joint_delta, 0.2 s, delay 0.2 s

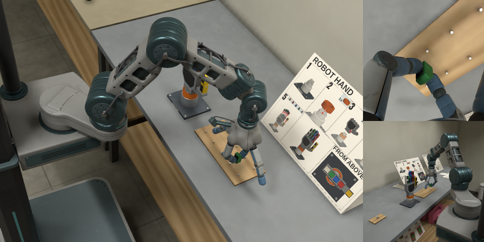R joints 52 -23 27 101 0 51 -38, 509 -330 911, 0 0 -100, 99 14 0, 14, tips 0 -15 156, 116 0 145, 0 17 156, -116 0 144. Torso joints 594. Base. Camera -135 -1031 2044, 35 58 -73, 90 -43 9

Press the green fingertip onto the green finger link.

R499421296621494578600486t500527482i489500507m500458466r511500507 B500500500
